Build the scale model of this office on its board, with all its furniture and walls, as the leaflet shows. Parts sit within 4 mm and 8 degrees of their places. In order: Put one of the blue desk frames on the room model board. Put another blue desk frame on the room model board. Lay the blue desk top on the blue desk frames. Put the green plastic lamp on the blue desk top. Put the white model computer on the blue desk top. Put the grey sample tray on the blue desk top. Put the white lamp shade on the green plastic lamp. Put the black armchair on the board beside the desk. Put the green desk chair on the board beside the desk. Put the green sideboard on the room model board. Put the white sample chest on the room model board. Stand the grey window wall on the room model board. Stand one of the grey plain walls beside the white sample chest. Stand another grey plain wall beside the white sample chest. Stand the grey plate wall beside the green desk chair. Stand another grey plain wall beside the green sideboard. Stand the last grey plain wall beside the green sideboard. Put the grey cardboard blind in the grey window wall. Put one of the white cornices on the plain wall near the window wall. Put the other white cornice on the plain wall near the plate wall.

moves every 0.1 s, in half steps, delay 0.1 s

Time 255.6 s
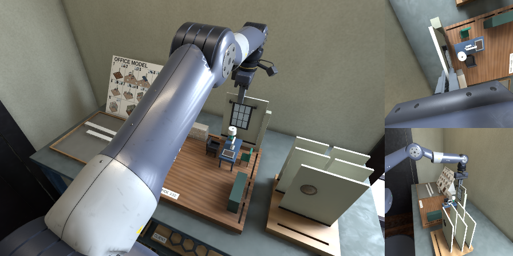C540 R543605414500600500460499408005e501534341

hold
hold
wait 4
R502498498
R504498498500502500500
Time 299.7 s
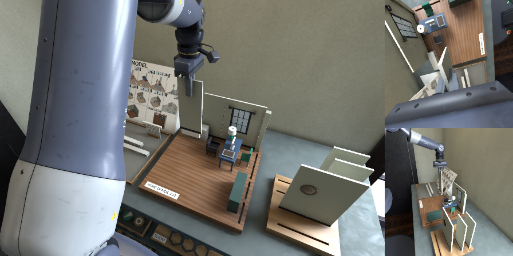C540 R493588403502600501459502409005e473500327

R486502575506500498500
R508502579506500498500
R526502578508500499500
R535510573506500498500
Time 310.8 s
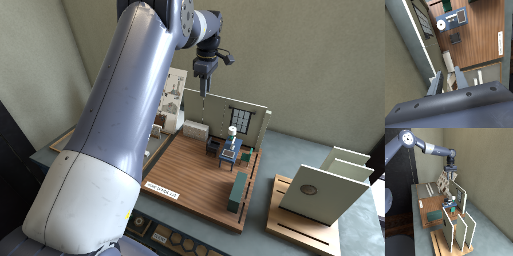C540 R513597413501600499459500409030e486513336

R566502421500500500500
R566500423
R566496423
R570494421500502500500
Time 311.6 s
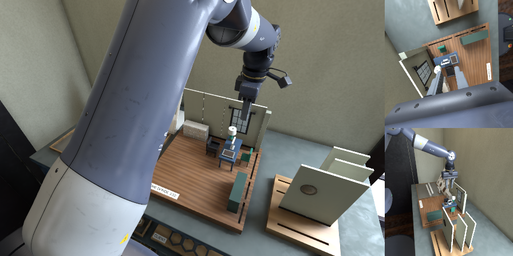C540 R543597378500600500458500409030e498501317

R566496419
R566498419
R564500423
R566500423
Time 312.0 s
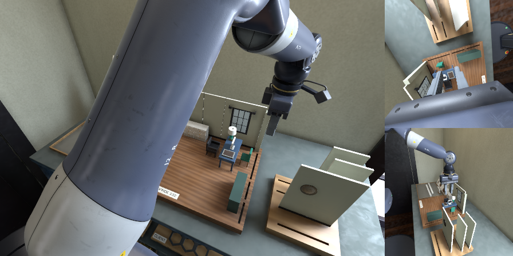C540 R558597361500600500458500409030e504499308

R568498419
R568498421500502500500
R566500425
R559500434
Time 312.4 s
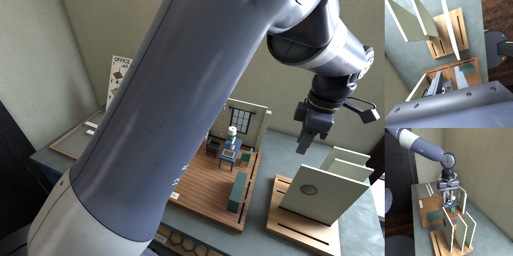C540 R573597344500600500458500409030e511500301

R548502445
R531512464
R515520481
R507514492
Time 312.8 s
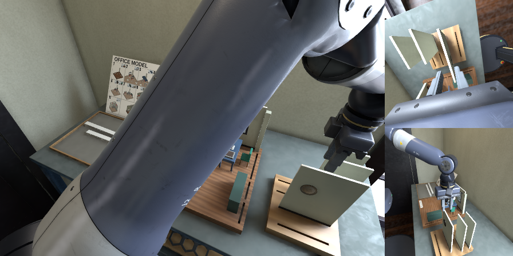C540 R582600333500600500458500409030e516503298

hold
hold
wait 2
R498498500
R496498502
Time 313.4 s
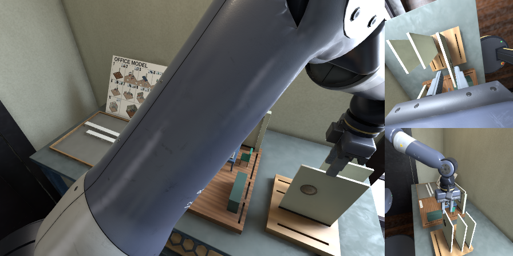C540 R583600333500600500458500409030e516503298

hold
hold
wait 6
R496514500500500500492
R492532497
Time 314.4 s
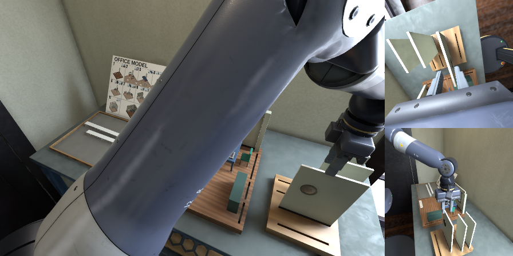C540 R582601333500600500458500409030e516503298

R494546498
R496552498
R496550498
R496540498
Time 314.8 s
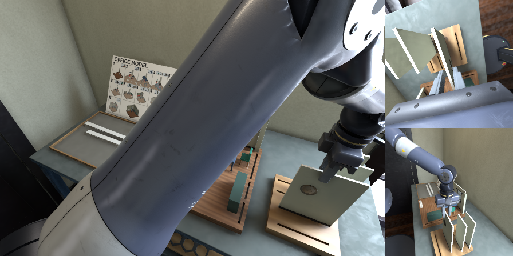C540 R581611333500600500458500409022e519507300

R498522498
hold
hold
hold
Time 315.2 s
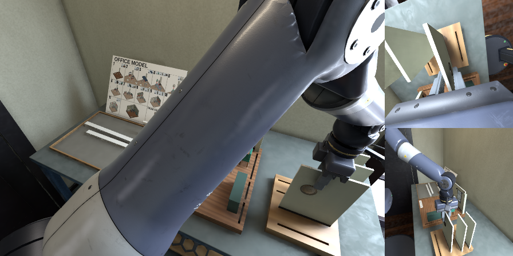C540 R581616333500600500458500409022e520508300

R498498500
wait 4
R498498500500500500492
R498498500500500500478
hold
hold
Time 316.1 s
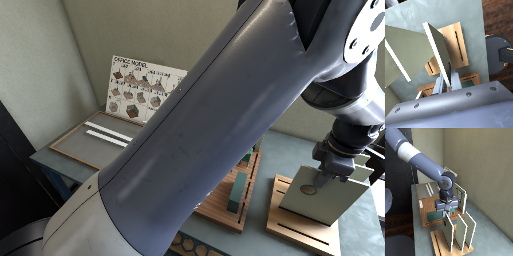C540 R581616333500600500458500409006e520508301

hold
hold
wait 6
R500486500
R500472500
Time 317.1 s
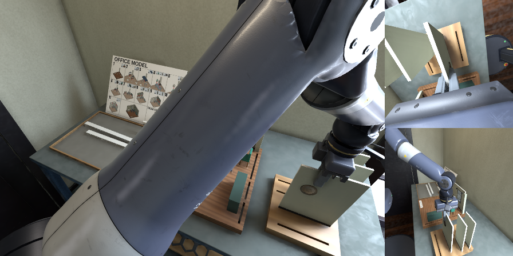C540 R581614333500600500458500409005e520508300

R498458498
R494450500
R481454509500506500500
R464464519500512500500
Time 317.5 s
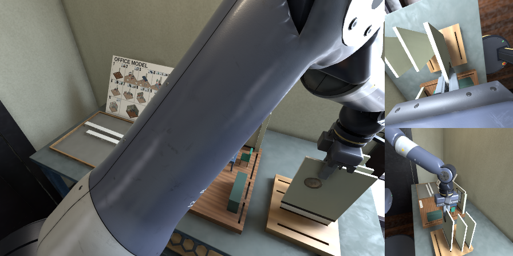C540 R579605334500600500456500410005e516503299

R458480525500518500500
R462494527500524500500
R472500526500528500500
R480500523500530500500
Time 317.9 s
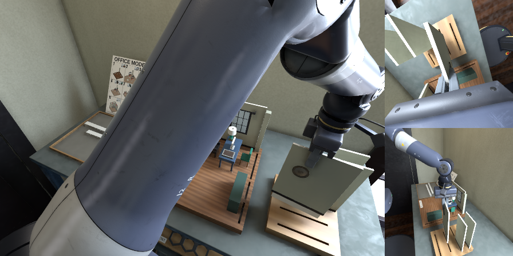C540 R572603340500600500441500419005e511500301

R486500523500532500500
R488500523500530500500
R486500523500530500500
R486498523500530500500
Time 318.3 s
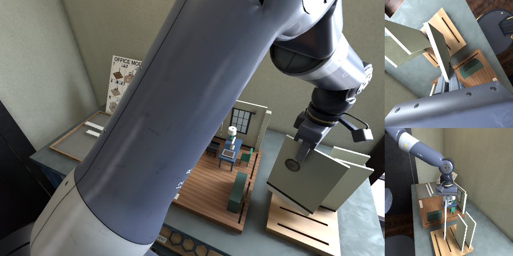C540 R569603345500600499424499435005e510501304

R486498525502532500500
R488496523502530500500
R488496523500530500500
R488498523500530500500
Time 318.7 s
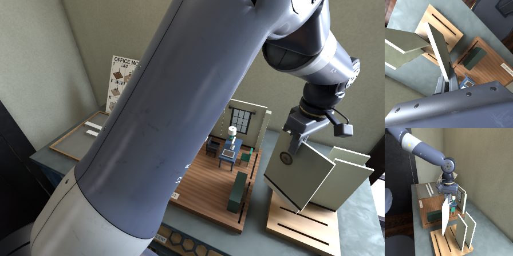C540 R566603351500600500411499455005e509501306

R490500527500530500500
R496500532500532500500
R497502534500532498500
R495502536500530500500
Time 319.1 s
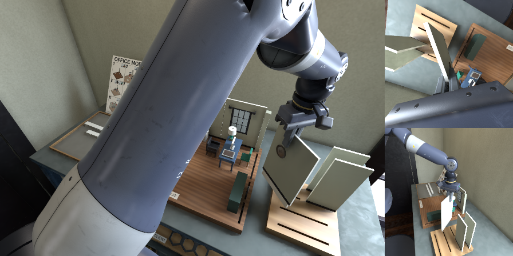C540 R565603358500600500402500478005e509504310

R493498538500530500500
R495498538500530500500
R495500536502530500500
R495500536502530498500
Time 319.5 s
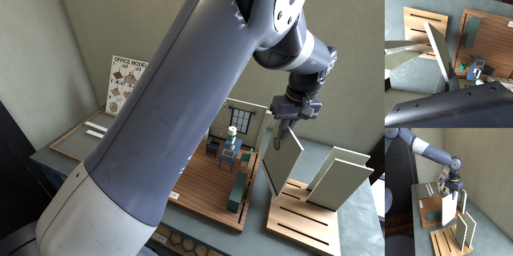C540 R564604367499600500400499502005e509508315

R497500536500530498500
R497498538500530500500
R495500544500532500500
R494500548500530500500
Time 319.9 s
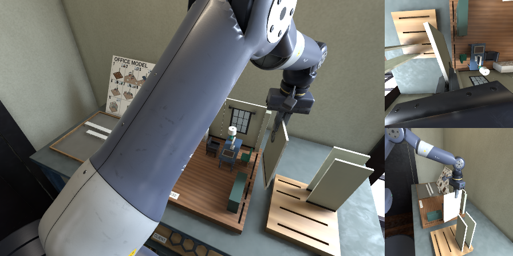C540 R564604376500600500403500525005e510512320

R490504547500526500500
R489508541502522500500
R490514529502514500500
R489516515
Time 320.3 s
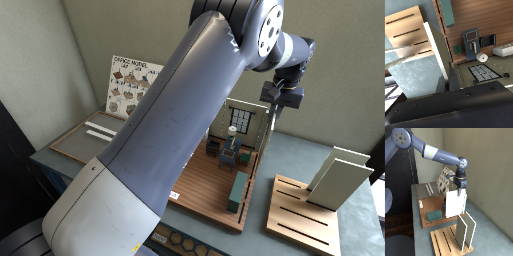C540 R562607386499600500409499541005e510518325

hold
R496500500
hold
hold
R500500498
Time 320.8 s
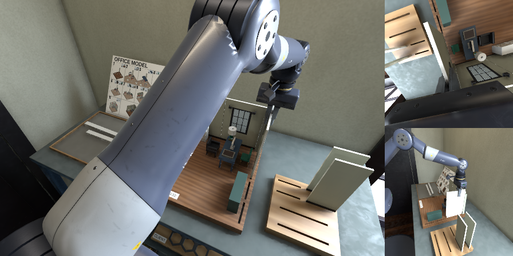C540 R561607386499600500409499541005e510518326

hold
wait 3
R498500498
R498504500
R500506500
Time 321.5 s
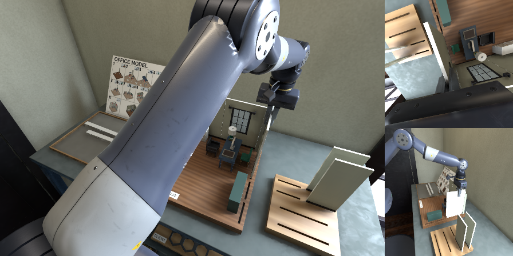C540 R561608386499600500409499541005e510519326

R500504498
R500502498
hold
hold
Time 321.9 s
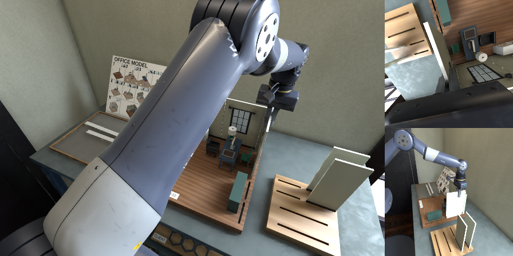C540 R561609386499600500409499541005e510520326

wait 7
R498502498
R498504498
R498504498
R498504498
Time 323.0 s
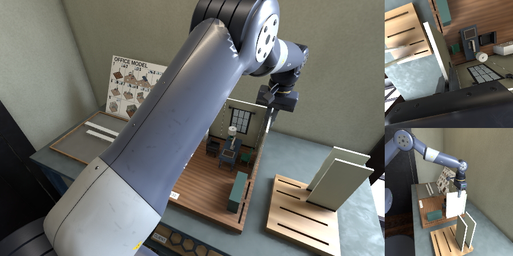C540 R561610386500600500409499541005e510520327

R500506498
R500506498
R500504498
hold
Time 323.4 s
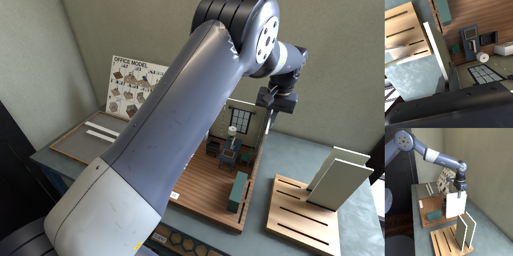C540 R561611386499600500409499541005e510520327

hold
hold
R498504498
R496508498
R496508498
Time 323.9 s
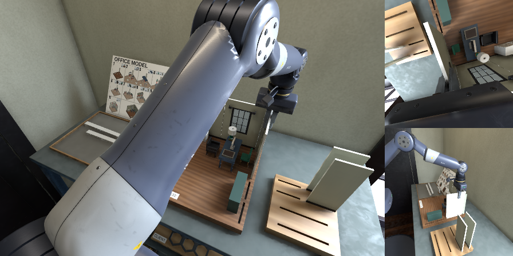C540 R561613386500600500409499541005e511521327

R498506498
R498506498
R498506500
R498506498
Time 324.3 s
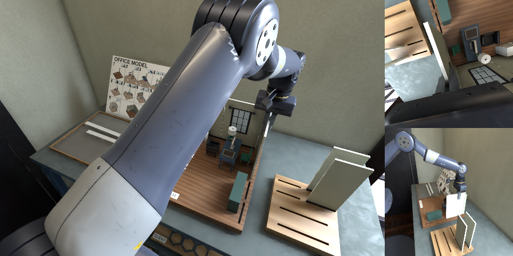C540 R561614386500600501409500541005e511521327

R500504498
R500504496
hold
R500502498
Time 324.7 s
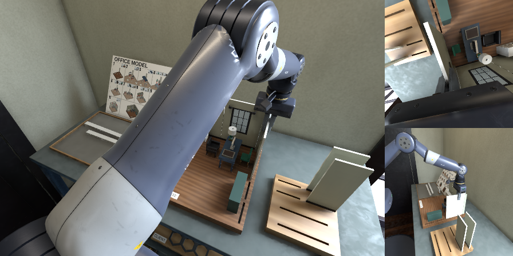C540 R561616386500600500409499541005e511522328

R500502498498500500500
hold
hold
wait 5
R498500496500500500521
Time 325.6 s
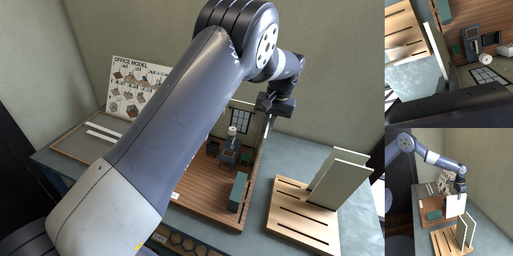C540 R561616386499600500409499541005e511522328

hold
hold
R500496498
hold
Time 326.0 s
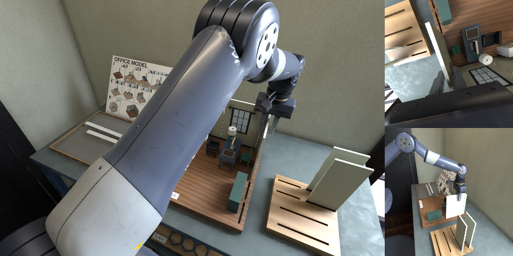C540 R561616386499600500409499541026e511522328

hold
hold
hold
R498482498
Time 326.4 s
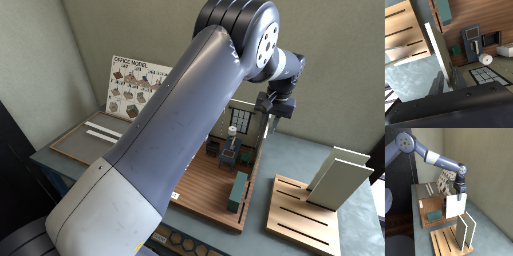C540 R561615386499600500409499541026e511522328

R498464498500500500504
R498442498
R500432496500498500500
R513442487500488500500
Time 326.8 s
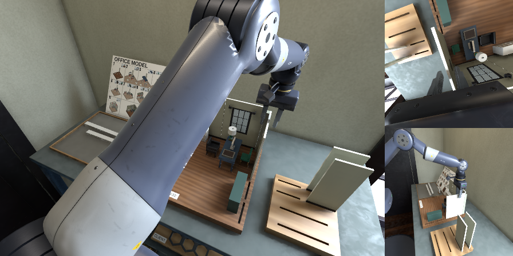C540 R561604386500600500408500540030e509517325

R528468478500474500500
R538486473500468500500
R540496471500464500500
R538498471500464500500
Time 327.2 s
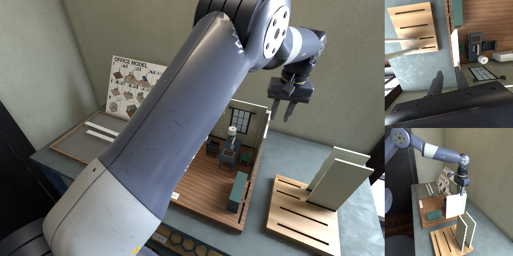C540 R569600381500600500402500518030e513517322

R536498469500464500500
R534498470500464500500
R534498472500462500500
R536500471500464498500
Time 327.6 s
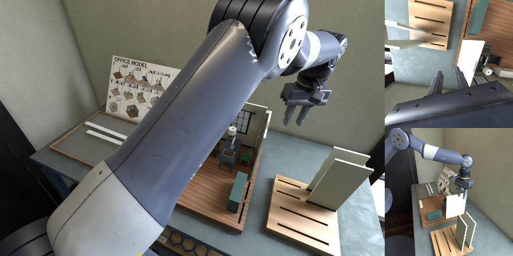C540 R577600375499600500401499490030e517519320

R539500467500464498500
R539498467500464500500
R536500469500464500500
R534500470500464500500
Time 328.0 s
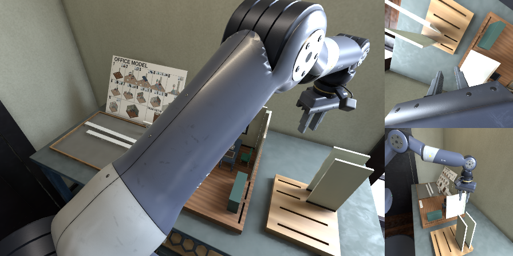C540 R585600368500600500407500463030e521522317

R536498471500462500500
R538496471500464500500
R538496473500464500500
R536496473500464498500
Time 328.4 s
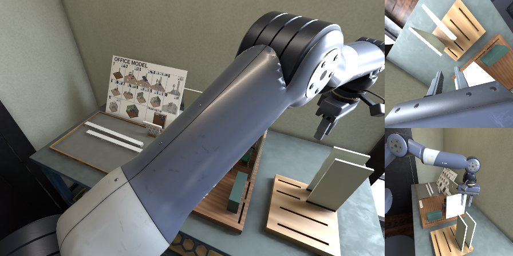C540 R594600362499600500421499438030e526526314

R534496470500464498500
R534496470500464500500
R534498472500464500500
R530498474500468500500
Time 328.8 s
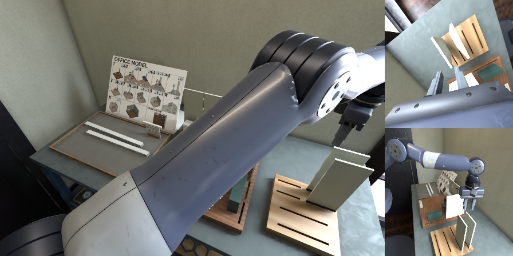C540 R603600355500600500444500417030e530531312

R526498476500472500500
R521498482500476500500
R517498485500484500500
R509498493500492498500
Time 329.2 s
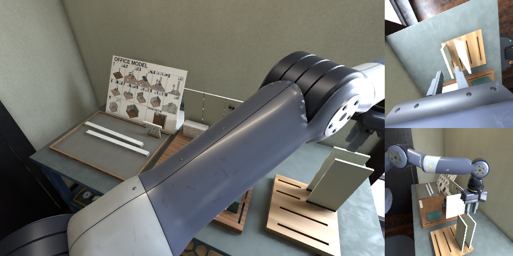C540 R608600351500600500457500410030e534536310

hold
hold
hold
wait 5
R496510498502500500492
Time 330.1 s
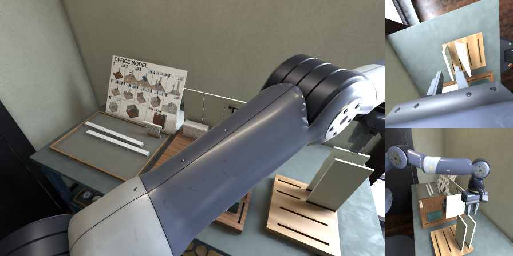C540 R608600351500600500458500409030e534536310

R496524498
R496536498500500502500
R496546498
R498550498
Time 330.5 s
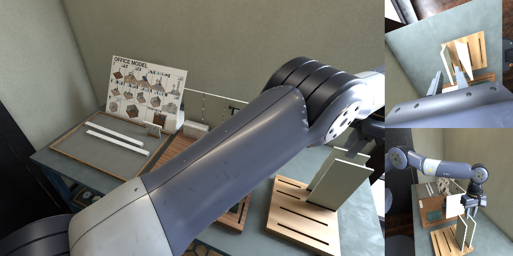C540 R607608351499600500458500409030e534538310

R500548498
R500540500
R498532500
R498514500
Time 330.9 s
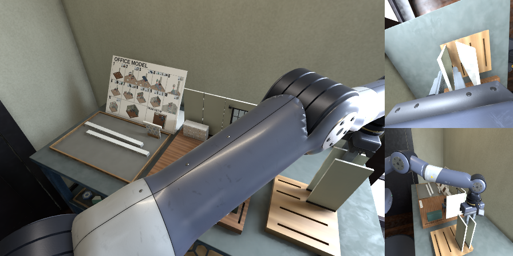C540 R607618351499600500458500409022e536541311

hold
hold
R498498498
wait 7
R498498500500500500478
hold
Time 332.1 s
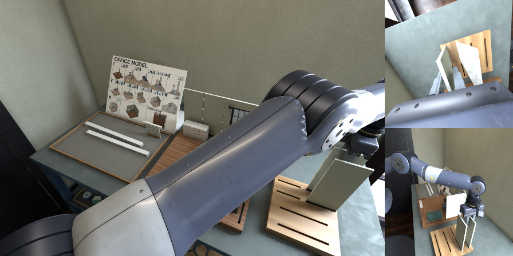C540 R607618351499600500458500409022e536542311

hold
R498498498
hold
hold
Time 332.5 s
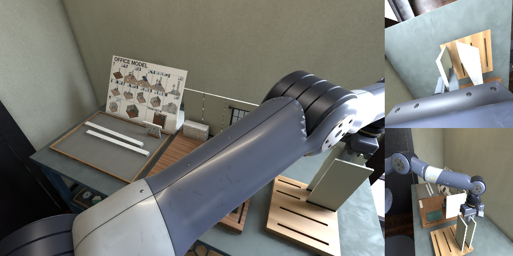C540 R607618352499600500458500409005e536542311

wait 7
R498488498
R498474498
R498458498
R496450498
